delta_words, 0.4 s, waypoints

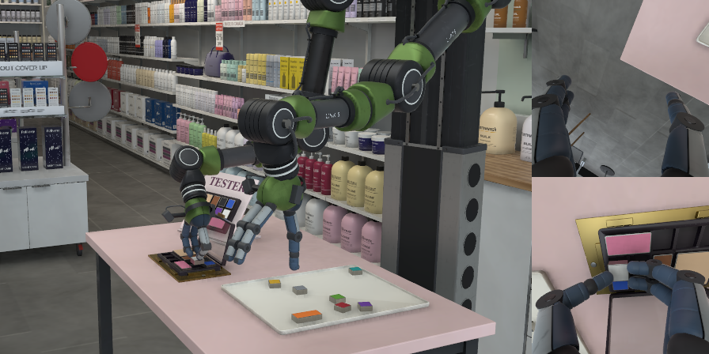R -164 543 1736, 0 100 0, -46 0 89, 17, tips 0 -17 129, 12 17 130, -12 16 131. L 5 374 1201, -21 95 -21, 68 30 67, 126, tips 0 75 145, 12 -74 147, -12 -74 147. Base. Camera 1439, 0 19 98, 100 -1 0

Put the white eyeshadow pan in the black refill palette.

R down 9 near 1 close 15t500505498i500496499m500495498 L right 0 B500500500
